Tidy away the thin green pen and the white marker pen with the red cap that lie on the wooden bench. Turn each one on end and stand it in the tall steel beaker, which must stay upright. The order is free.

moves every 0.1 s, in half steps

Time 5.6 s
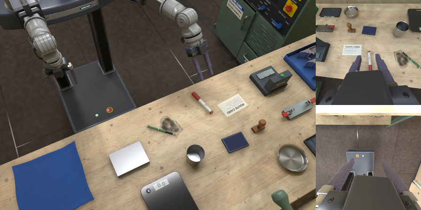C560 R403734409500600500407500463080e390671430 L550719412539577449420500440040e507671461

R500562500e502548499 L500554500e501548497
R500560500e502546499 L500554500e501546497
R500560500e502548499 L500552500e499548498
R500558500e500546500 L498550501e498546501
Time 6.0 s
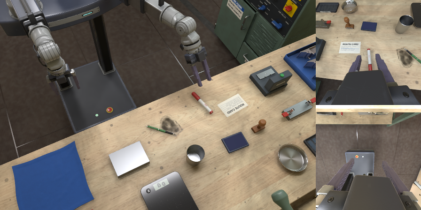C560 R403744409500600500407500463080e390681430 L550729412539577449420500440040e507681461

R500560500e500548500 L498552501e500548500
R498560501e500548500 L498552501e499548498
R498558501e500546500 L500552500e499546498
R498558501e500548500 L500552500e500548500
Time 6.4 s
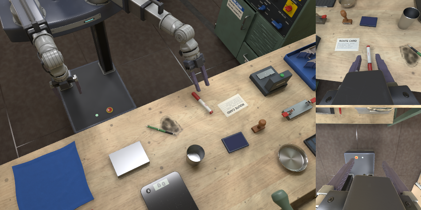C560 R403754409500600500407500463080e390691431 L550739412539577449420500440040e507691461

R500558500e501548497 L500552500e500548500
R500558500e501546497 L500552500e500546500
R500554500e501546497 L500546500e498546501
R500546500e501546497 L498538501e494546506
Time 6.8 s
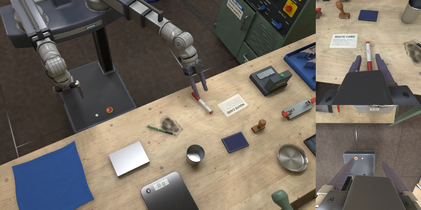C560 R403764409500600500407500463080e390701431 L550749412539576448420500440040e507701461

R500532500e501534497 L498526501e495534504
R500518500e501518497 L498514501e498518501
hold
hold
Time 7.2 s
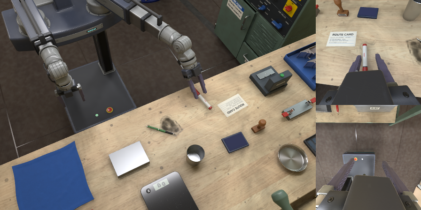C560 R403769409500600500407500463080e390706430 L550753412540575447420500440040e507706461

hold
L500498500
L501498502
L500498519500504500500
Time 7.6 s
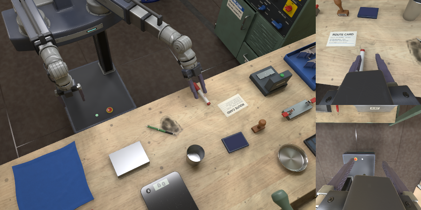C560 R403769409500600500407500463080e390706430 L550753412539575447420500440040e507706462

L500500542500512500500
R498498501 L501508561506518504500
L499518568512518509500
L497530552519514512500
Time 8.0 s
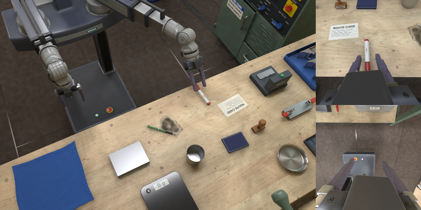C560 R403769409500600500407500463080e390706431 L550756424530579447414500449040e510706471

L496536529527506516500
L496538512530500517500
L496532506529500515500
L497522503523500511500
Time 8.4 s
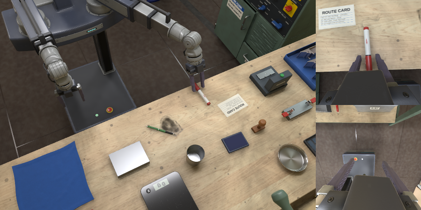C560 R403769409500600500407500463080e390706431 L549763427521591463413500451040e516706466

L497514503516500509500
L496508501508500505500
L498502501
hold
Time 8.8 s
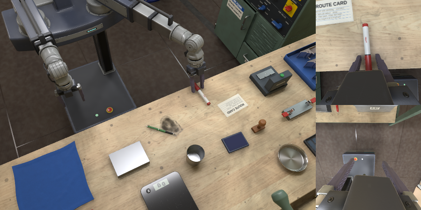C560 R403769409500600500407500463080e390706431 L549764427518593468413500451040e518706462

hold
L500498500500500500460
hold
hold
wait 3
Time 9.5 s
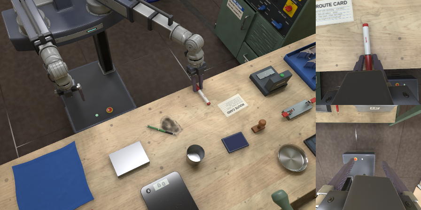C560 R403769409500600500407500463080e390706431 L549764427518593468413500451020e518706462

hold
hold
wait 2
L500496500502504493500
L500494500503508484500
